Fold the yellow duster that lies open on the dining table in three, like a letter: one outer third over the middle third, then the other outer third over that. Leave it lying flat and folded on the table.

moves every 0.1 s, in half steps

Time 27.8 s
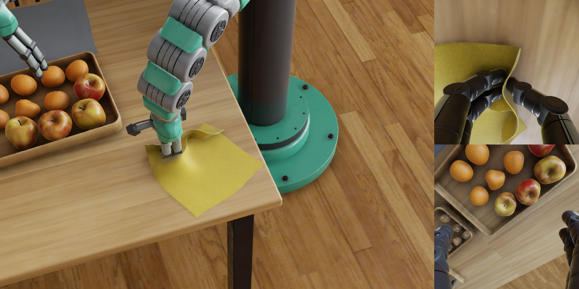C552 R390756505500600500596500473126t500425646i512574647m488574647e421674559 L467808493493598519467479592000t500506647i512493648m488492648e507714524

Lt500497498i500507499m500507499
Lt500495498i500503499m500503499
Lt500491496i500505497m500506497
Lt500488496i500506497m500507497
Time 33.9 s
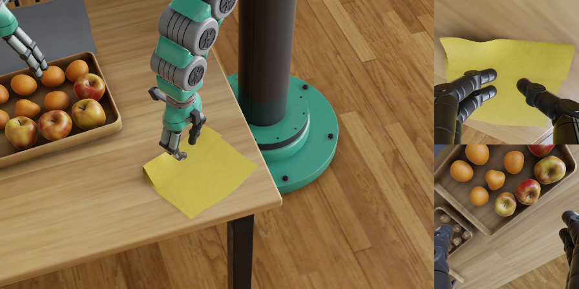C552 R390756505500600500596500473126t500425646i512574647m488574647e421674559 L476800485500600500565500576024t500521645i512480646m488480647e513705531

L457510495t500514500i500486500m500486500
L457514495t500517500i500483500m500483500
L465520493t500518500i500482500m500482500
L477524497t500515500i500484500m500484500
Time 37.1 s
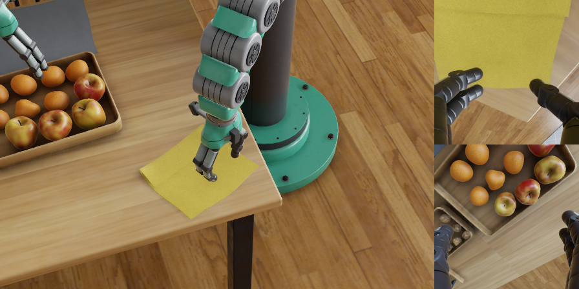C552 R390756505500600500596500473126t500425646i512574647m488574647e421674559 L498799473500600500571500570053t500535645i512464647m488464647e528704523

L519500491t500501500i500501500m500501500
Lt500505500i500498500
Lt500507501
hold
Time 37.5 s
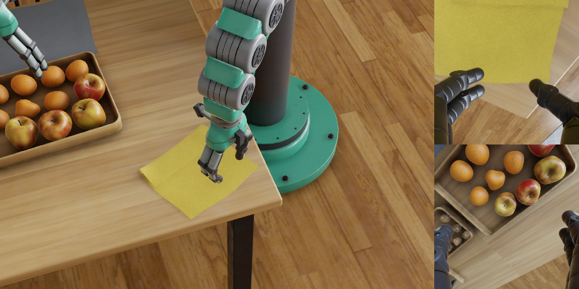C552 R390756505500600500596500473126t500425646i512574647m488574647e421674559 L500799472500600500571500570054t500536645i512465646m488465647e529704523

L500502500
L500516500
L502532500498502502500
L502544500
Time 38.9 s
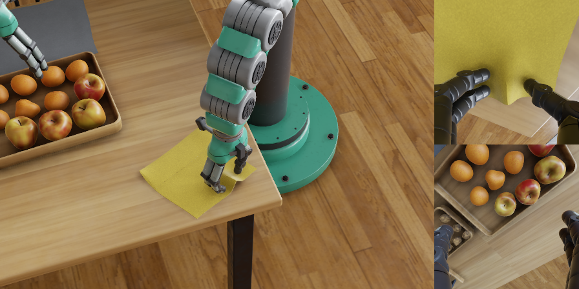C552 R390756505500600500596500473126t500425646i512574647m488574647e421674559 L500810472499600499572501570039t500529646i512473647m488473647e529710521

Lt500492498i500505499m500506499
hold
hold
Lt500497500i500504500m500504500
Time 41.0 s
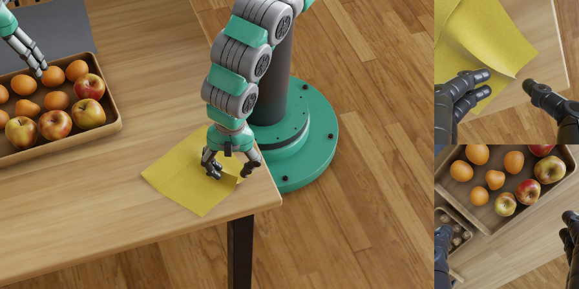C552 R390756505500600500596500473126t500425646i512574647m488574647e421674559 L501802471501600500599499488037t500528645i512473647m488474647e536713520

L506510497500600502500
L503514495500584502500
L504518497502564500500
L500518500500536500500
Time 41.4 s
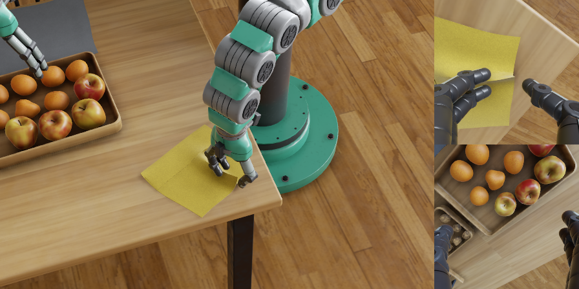C552 R390756505500600500596500473126t500425646i512574647m488574647e421674559 L502806470500600500571500430037t500528645i512473647m488474647e541723518

L502516500
hold
L500502500
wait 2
L498504500
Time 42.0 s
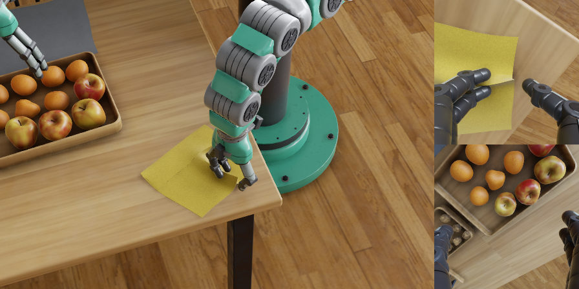C552 R390756505500600500596500473126t500425646i512574647m488574647e421674559 L502807470500600500570500429037t500528645i512473647m488474647e541724518

L496506499
L496506499
L498506500
L500506500
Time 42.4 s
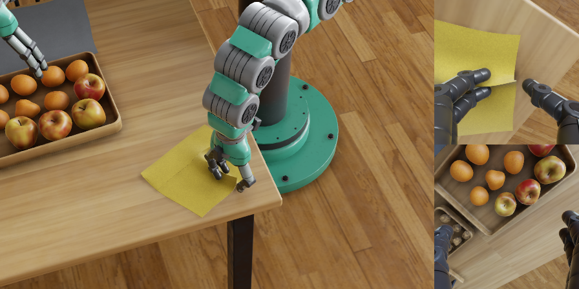C552 R390756505500600500596500473126t500425646i512574647m488574647e421674559 L501808470500600500570500429037t500528645i512473647m488474647e540725518

L502506500
L502506500
hold
L500504500
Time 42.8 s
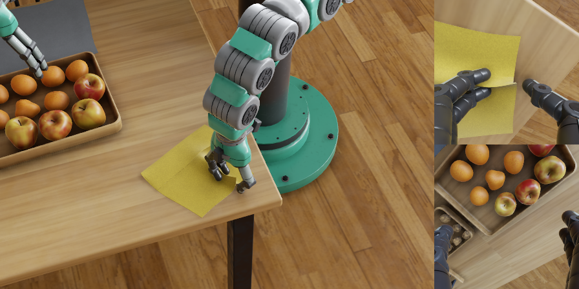C552 R390756505500600500596500473126t500425646i512574647m488574647e421674559 L502809470500600500570500429037t500528645i512473646m488474647e540726518

L500504500
hold
Li500501500
hold
hold
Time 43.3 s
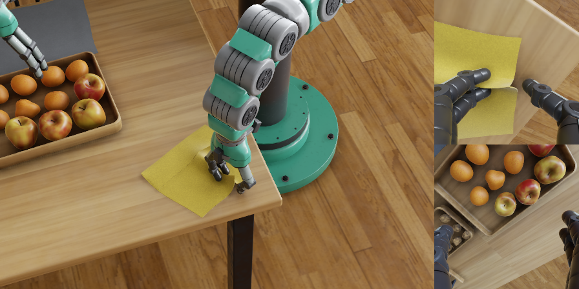C552 R390756505500600500596500473126t500425646i512574647m488574647e421674559 L502810470500600500570500429037t500528645i512473646m488474647e540726518

L500490500
L500478500500498500500
L500470498500484500500
L498470498500462500500
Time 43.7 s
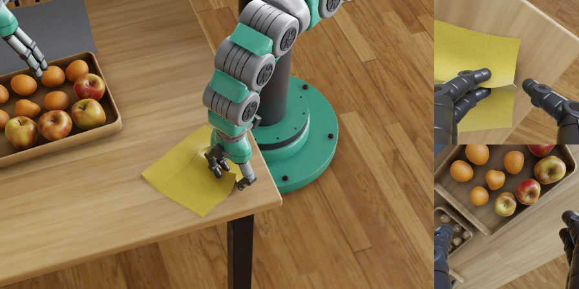C552 R390756505500600500596500473126t500425646i512574647m488574647e421674559 L502806470500600500573500432037t500528645i512474646m488474647e540723518

L496476503500434500500
L495484505502412500500
L493490505502398500500
L493496505500392500500
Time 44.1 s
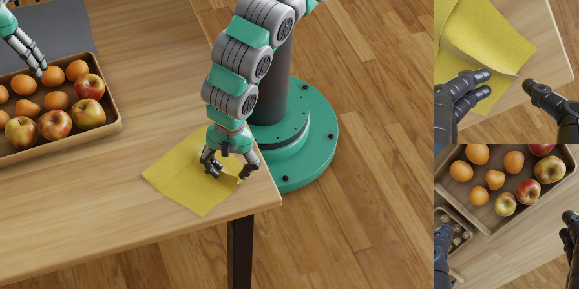C552 R390756505500600500596500473126t500425646i512574647m488574647e421674559 L501802470500600501599500486037t500528645i512474646m488474647e536714519

L491502507498392500500
L493506507500396498500
L495518507500412500500
L497524505498432502500
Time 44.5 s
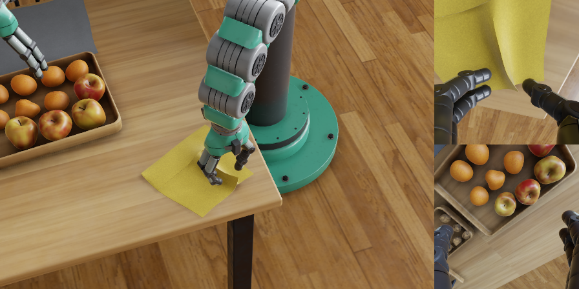C552 R390756505500600500596500473126t500425646i512574647m488574647e421674559 L499804472499600500582501557037t500528645i512474646m488474647e530708521

L498526502498462500500
L498524500i500499500
L500520500
L502516500500500500500
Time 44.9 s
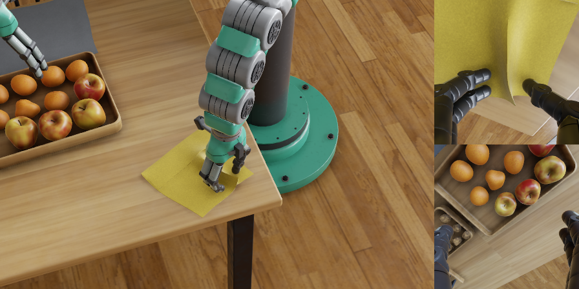C552 R389756505500600500596500473126t500425646i512574647m488574647e421674559 L499809472499600499572501570037t500528645i512474646m488474647e528710521

hold
hold
hold
Lt500503500i500497500m500496500
Lt500505500m500495500
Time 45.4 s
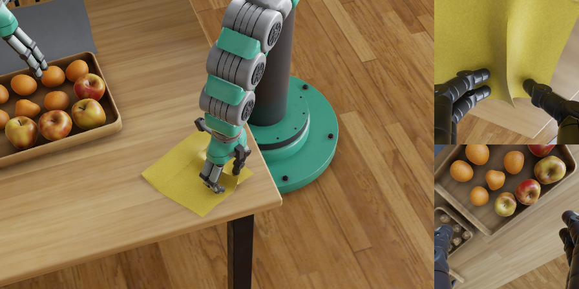C552 R390756505500600500596500473126t500425646i512574647m488574647e421674559 L499810472499600499572501570039t500529645i512472646m488473646e528711521

Li500497500m500495500
Lt500504500m500496500
Lm500497500
hold
Li500501500
Lt500496500i500503500m500503500
Lt500493499i500505499m500505499
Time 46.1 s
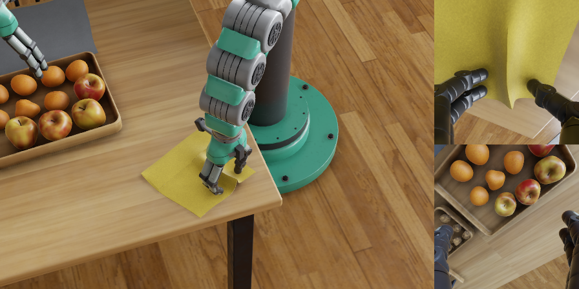C552 R390756505500600500596500473126t500425646i512574647m488574647e421674559 L499810472499600499572501570046t500533645i512471646m488469646e528711521

L500500500
L500488498t500494499i500505499m500505500
L500474498502502498500t500495499i500504499m500504500
L500468498502520498500i500504500m500504500
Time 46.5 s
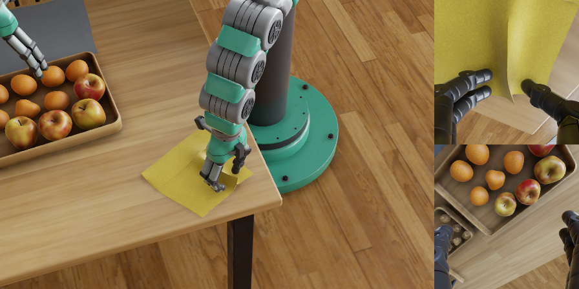C552 R390756505500600500596500473126t500425646i512574647m488574647e421674559 L499807472500600500572501569032t500525644i512476645m488475646e529710521

L502470498500544500500t500503501i500497501m500499501
L506480497500570500500
L505488495500590500500e526518496
L505496495500604500500e533534491
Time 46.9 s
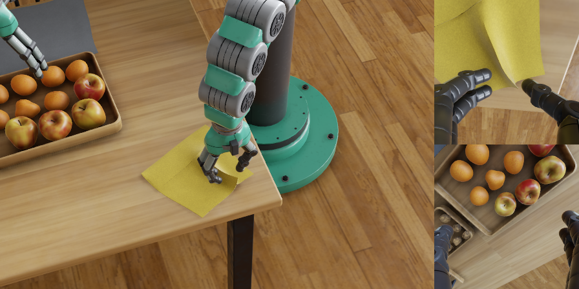C552 R390756505500600500596500473126t500425646i512574647m488574647e421674559 L500803471500600500596500529036t500527645i512474646m488474647e532710521

L505500495502608500500
L505506495502606500500
L506510497500600500500
L503516495500586502500
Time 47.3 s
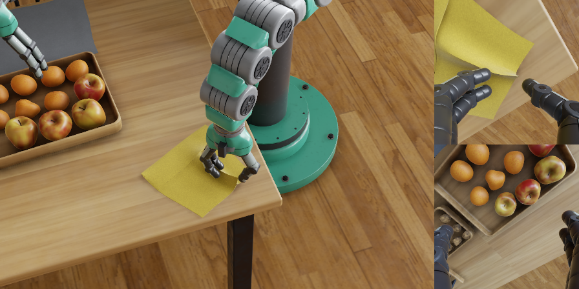C552 R390756505500600500596500473126t500425646i512574647m488574647e421674559 L501803470501600500588499453037t500528645i512473646m488474647e538719519

L504516497500564502500
L502518498500536502500
L500514498500512500500
L500508498500502500500
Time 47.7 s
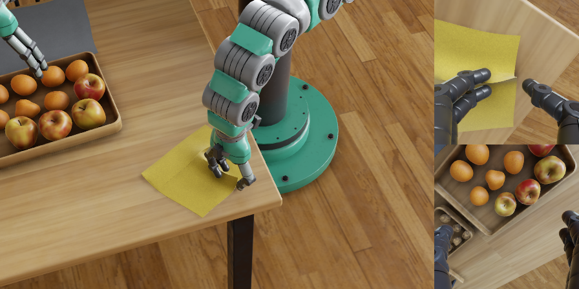C552 R390756505500600500596500473126t500425646i512574647m488574647e421674559 L501807470500600500570500429037t500528645i512473646m488474647e540725518

L500502500
hold
hold
L500488500
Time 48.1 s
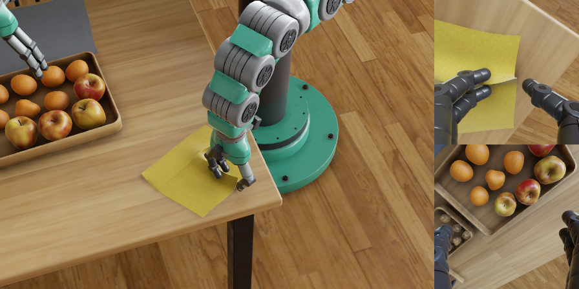C552 R390756505500600500596500473126t500425646i512574647m488574647e421674559 L501807470500600500570500428037t500528645i512473646m488474647e541725518

L502478502
L505478503
L509486507
L509496509
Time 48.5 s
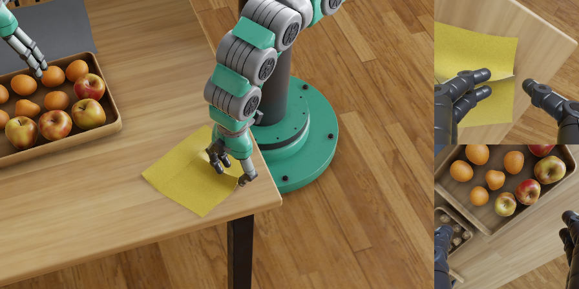C552 R390756505500600500596500473126t500425646i512574647m488574647e421674559 L503803470500600500570500429037t500528645i512473646m488474647e542722519

L507502507
L505506505
L502506502
L500508500
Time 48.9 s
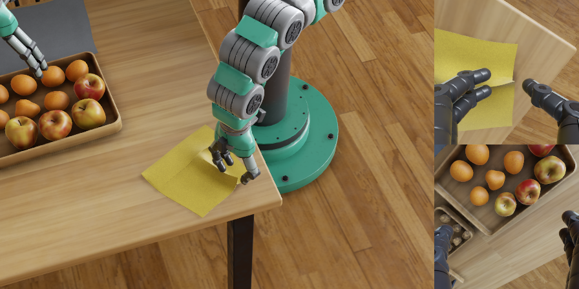C552 R390756505500600500596500473126t500425646i512574647m488574647e421674559 L504804471500600500570500428037t500528645i512473646m488474647e543722520

L500508500
L500508500
L500508500
L500506500
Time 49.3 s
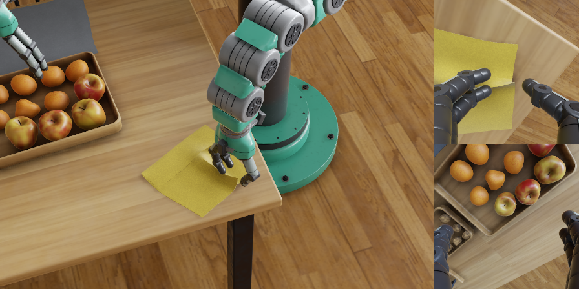C552 R390756505500600500596500473126t500425646i512574647m488574647e421674559 L504805471500600500570500428037t500528645i512473646m488474647e543723519

L500506500
hold
hold
hold
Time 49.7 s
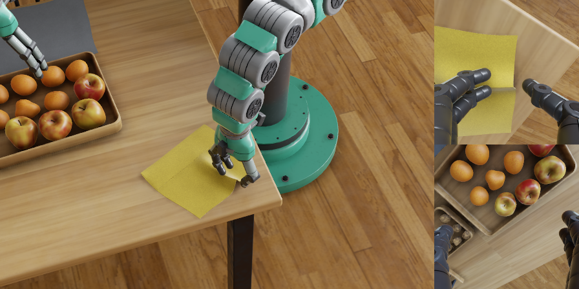C552 R390756505500600500596500473126t500425646i512574647m488574647e421674559 L504806471500600500570500428037t500528645i512473646m488474647e543723519

L500492500
L500484500
L495486497
L491494491
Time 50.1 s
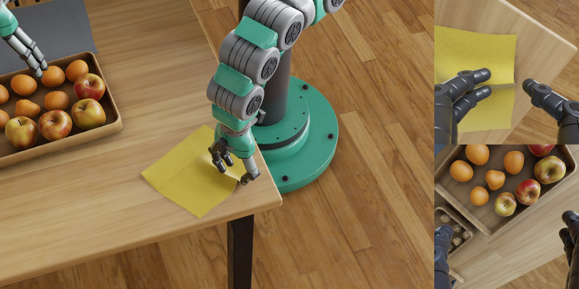C552 R390756505500600500596500473126t500425646i512574647m488574647e421674559 L503804471500600500570500428037t500528645i512473646m488474647e543722519

L489502492
L491508493
L493512497
L498514498
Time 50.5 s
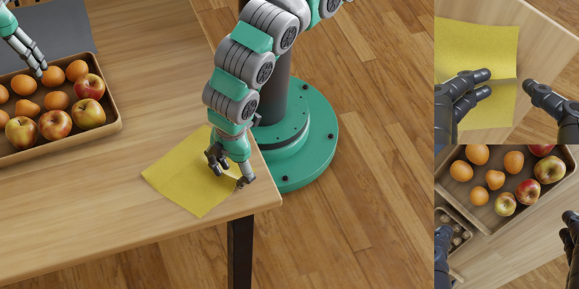C552 R390756505500600500596500473126t500425646i512574647m488574647e421674559 L501806470500600500570500428037t500528645i512473646m488474647e541724518

hold
L502502498
L502500498
hold
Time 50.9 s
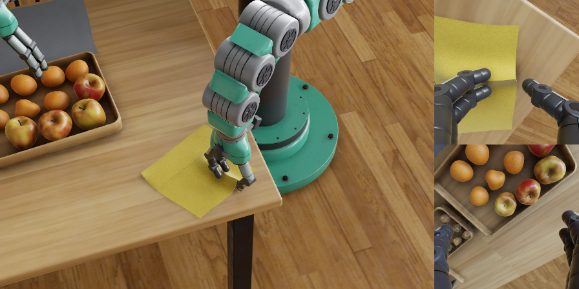C552 R390756505500600500596500473126t500425646i512574647m488574647e421674559 L502807470500600500570500428037t500528645i512473646m488474647e541725518

L500500500502500502500
L502498500512500510500
L506498497522500521500e540526461
L510504496529500528500e547522452
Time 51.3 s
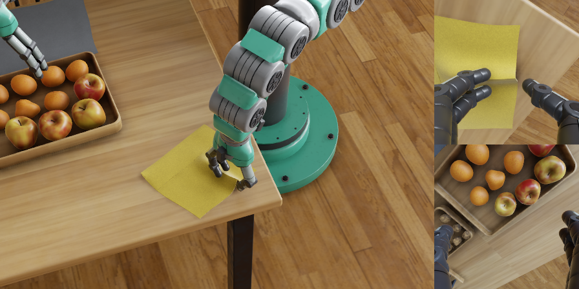C552 R390756505500600500596500473126t500425646i512574647m488574647e421674559 L502806469492599508569511429037t500528645i512473646m488474647e545728514

L510506496529500528500e545522448
L508504497526500526500e536526456
L506506497522500521500e527526463
L504506499514500514500e515516477
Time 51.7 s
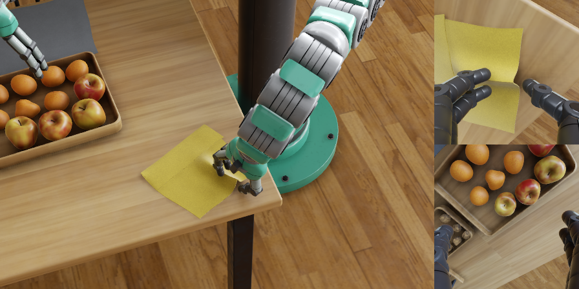C552 R390756505500600500596500473126t500425646i512574647m488574647e421674559 L503807469476594525566534433037t500528645i512473646m488474647e553732504

L502506500507500507500e504504489
hold
hold
hold
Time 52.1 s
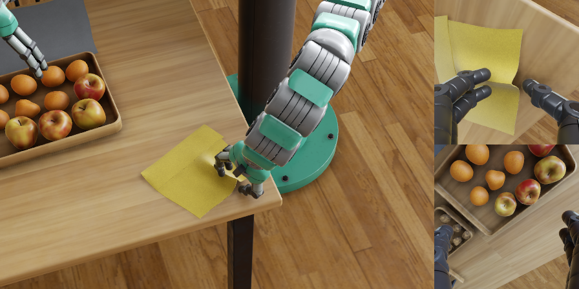C552 R389756505500600500596500473126t500425646i512574647m488574647e421674559 L503808469472591529564541435037t500527645i512473646m488474647e553733503

L494502503t500496500i500504500m500505500e492488503
L491504507e486478504
L489504510500500498500t500496501i500504500m500505500e483470509
L491502509497500496500t500497501i500504500m500505500e480468511
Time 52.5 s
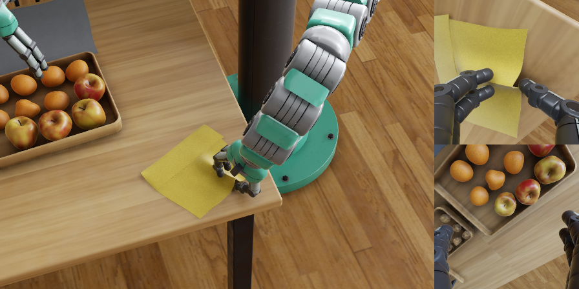C552 R390756505500600500596500473126t500425646i512574647m488574647e421674559 L502808470472591529564540435028t500523645i512477646m488478647e551729504

L491502509495500495500t500497501i500504500m500505500
L491504509493500493500t500496500i500504500m500505500
L491504509490500489500t500496500i500504500m500505500
L491504507486500486500t500496500i500504500m500505500
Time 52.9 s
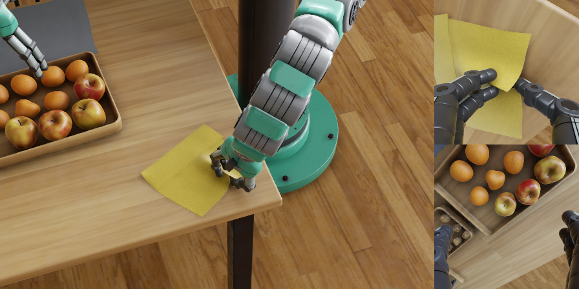C552 R390756505500600500596500473126t500425646i512574647m488574647e421674559 L500809472477594524566534433018t500517645i512481646m488484647e546723507

L491504507479500481500t500496501i500504501m500505500
L495504507476500477500t500496500i500504500m500505500
L495502507476500475500t500497501i500505500m500506500
L497502505474500474500t500495500i500506500m500505500
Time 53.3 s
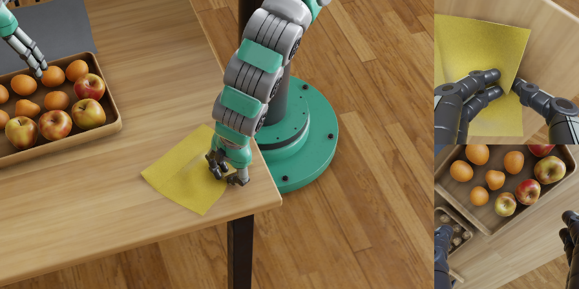C552 R390756505500600500596500473126t500425646i512574647m488574647e421674559 L499810473491599509570512429007t500512645i512486647m488489647e535714516

L495498505471500472500i500505500m500506500
L495496505473500472500t500495500i500505500m500506500
L495494505476500473500t500495500i500506500m500506500
L496492503476500477500t500494500i500506500m500507500
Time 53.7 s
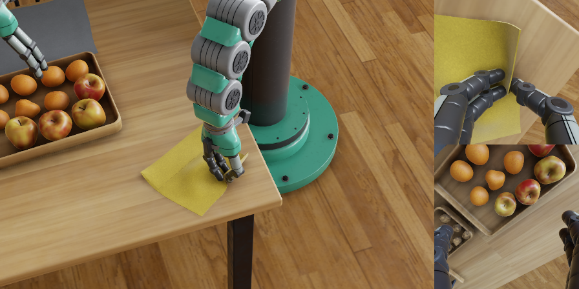C552 R390756505500600500596500473126t500425646i512574647m488574647e421674559 L499809474510599490569485429000t500509646i512491647m488494648e522710528

L498494502483500484500t500493499i500507499m500506499
Lt500498499i500508499
Lt500494497i500504498m500507497
Lt500491496i500506497m500510496
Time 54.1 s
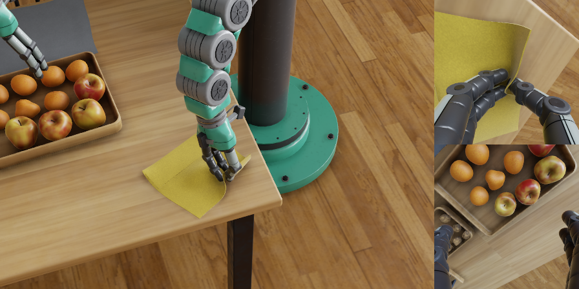C552 R390756505500600500596500473126t500425646i512574647m488574647e421674559 L499808474517597482568476431000t500509647i512494648m488495649e518710532

Lt500489496i500506497
Lm500509496
hold
hold
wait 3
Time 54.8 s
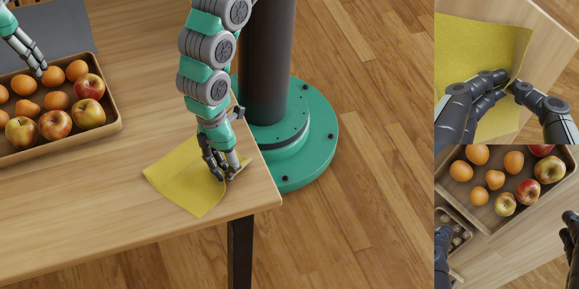C552 R390756505500600500596500473126t500425646i512574647m488574647e421674559 L499808474517597482568475431000t500508647i512494648m488495649e518710532

L497492505495500495500
L491484509488500488500
L484476517481500481500
L479472520476500475500
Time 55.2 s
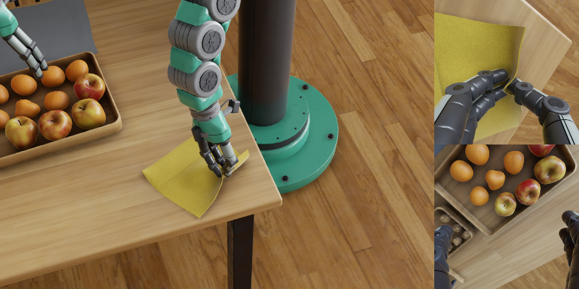C552 R390756505500600500596500473126t500425646i512574647m488574647e421674559 L497805476525594475565465433000t500508647i512494648m488495649e512709538

L477468522474500474500
L473470524474500474500
L470472527474500474500
L468476531474500474500e442524556
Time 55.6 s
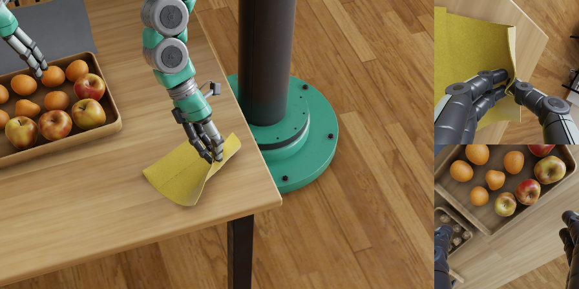C552 R390756505500600500596500473126t500425646i512574647m488574647e421674559 L492799480541581458556441442000t500508647i512494648m488495649e501711551

L467482536476500477500e438522554
L463490536478498479500e439524548
L463502538485498484500e445528539
L463516538490500489500e460532529
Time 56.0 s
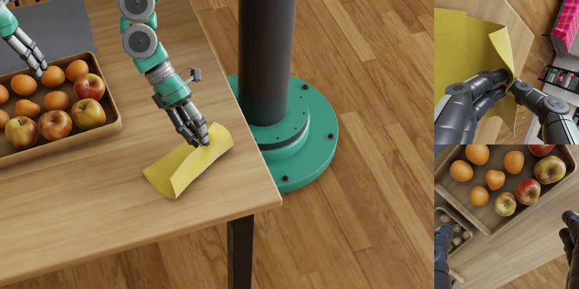C552 R390756505500600500596500473126t500425646i512574647m488574647e421674559 L485796488552567447547426452000t500508647i512494647m488495649e489716561

L465526534
L470532531497500496500
R500500500 L479534523
L484536517
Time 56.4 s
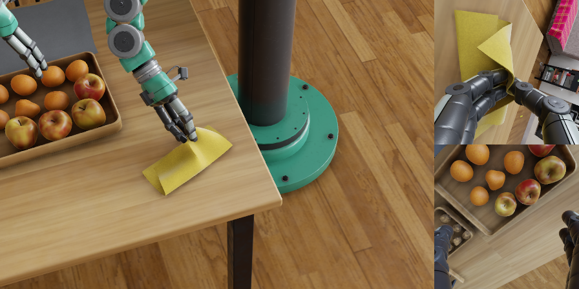C552 R389756505500600500596500473126t500425646i512574647m488574647e421674559 L479802494554564445545423454000t500508647i512494647m488495649e484723564

L487530510
L493520505
L496512503
hold
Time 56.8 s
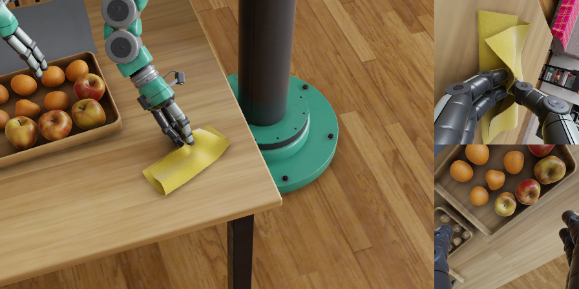C552 R390756505500600500596500473126t500425646i512574647m488574647e421674559 L477807496554564445545423454000t500508647i512494647m488495649e483727564

L500500500
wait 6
Lt500492496i500505497m500507496
L500498500t500499498i500498499m500499498
L498496502t500509498i500490499m500490498
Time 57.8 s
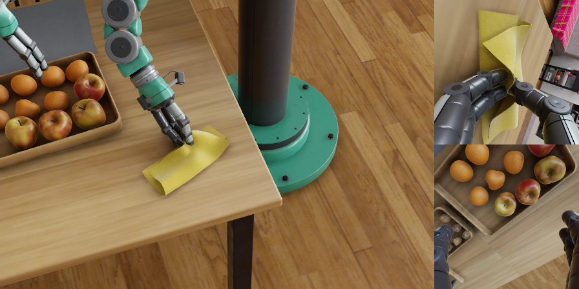C552 R390756505500600500596500473126t500425646i512574647m488574647e421674559 L477807496554564445545423454000t500508646i512493647m488494648e483727564

L497496505502500502500t500512499i500488500m500486499
L493494507507500505500t500512500i500489500m500487499
L490492512512500512500m500492500
L482488517522500523500t500502500
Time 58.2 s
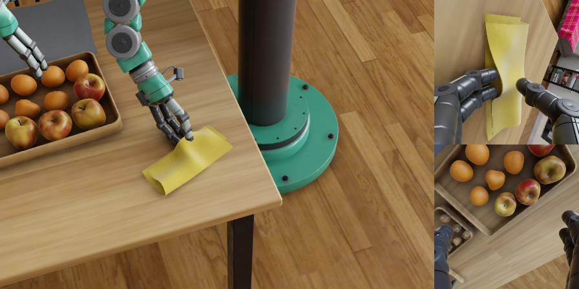C552 R390756505500600500596500473126t500425646i512574647m488574647e421674559 L475806498549571449549429449022t500520646i512481646m488481646e484724564

L479482520532496534500m500499500
L486476514531480546500
L495468505527460556500
L507468491522436561500
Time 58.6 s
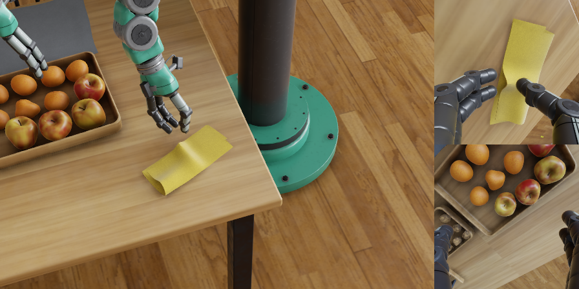C552 R390756505500600500596500473126t500425646i512574647m488574647e421674559 L472801501527593473579463452022t500520646i512481646m488481646e492707559

L511470478519418558500
L514486472520406548500
L515498467518400540500
L511506468513398528500
